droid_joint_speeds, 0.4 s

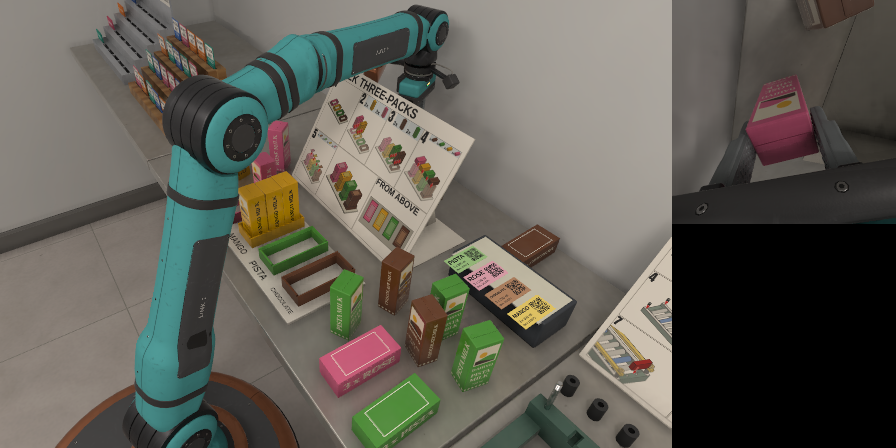R joints -16 17 78 0 85 -101, 799 218 136, 0 0 -100, -89 -46 0, 50. Base. Camera 80 -555 694, 42 64 -64, 84 -54 0

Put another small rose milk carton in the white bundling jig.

[0.00, 0.04, -0.41, 0.01, 0.38, 0.05, 0.58, 0.000, 0.000, 0.000]
